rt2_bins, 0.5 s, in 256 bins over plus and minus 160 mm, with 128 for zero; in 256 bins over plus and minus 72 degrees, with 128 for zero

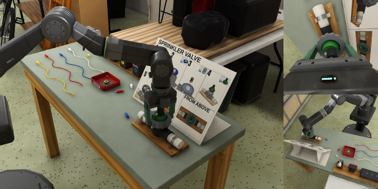R 689 -379 86, 0 0 -100, 100 -3 0, 89. Camera 244 -1141 770, 36 75 -55, 90 -44 0

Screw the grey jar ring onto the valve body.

0 128 128 128 128 128 113 71
